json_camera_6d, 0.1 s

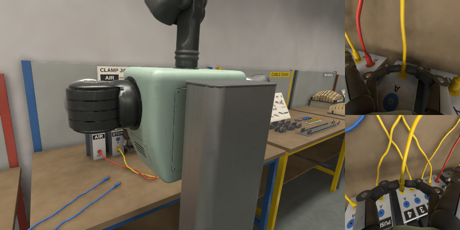R 76 130 1239, -39 87 29, -79 -15 -59, 7, tips 0 -14 127, 23 104 128, 0 10 129, -23 103 128. L -223 191 1197, 16 83 54, -83 41 -37, 6, tips 0 15 128, 23 -103 129, 0 -9 130, -23 -102 129. Base. Camera 527, 4 -97 -25
{"right": {"position": [0.076, 0.130, 1.239], "rotation": [0.473, 0.464, -0.749, -0.790, -0.152, -0.594], "gripper": 0.007, "thumb": [0.000, -0.014, 0.127], "index": [0.023, 0.104, 0.128], "middle": [0.000, 0.010, 0.129], "ring": [-0.023, 0.103, 0.128]}, "left": {"position": [-0.223, 0.191, 1.197], "rotation": [0.529, 0.391, -0.754, -0.833, 0.408, -0.373], "gripper": 0.006, "thumb": [0.000, 0.015, 0.128], "index": [0.023, -0.103, 0.129], "middle": [0.000, -0.009, 0.130], "ring": [-0.023, -0.102, 0.129]}, "base": [0.000, 0.000, 0.000]}

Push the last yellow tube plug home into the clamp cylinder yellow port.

{"right": {"position": [0.063, 0.137, 1.258], "rotation": [0.487, 0.451, -0.748, -0.779, -0.163, -0.606], "gripper": 0.000, "thumb": [0.000, 0.002, 0.116], "index": [0.023, 0.104, 0.128], "middle": [0.000, -0.016, 0.110], "ring": [-0.023, 0.104, 0.128]}, "left": {"position": [-0.230, 0.189, 1.203], "rotation": [0.544, 0.389, -0.743, -0.825, 0.410, -0.389], "gripper": 0.000, "thumb": [0.000, 0.016, 0.128], "index": [0.023, -0.104, 0.128], "middle": [0.000, -0.008, 0.130], "ring": [-0.023, -0.101, 0.129]}, "base": [0.000, 0.000, 0.000]}
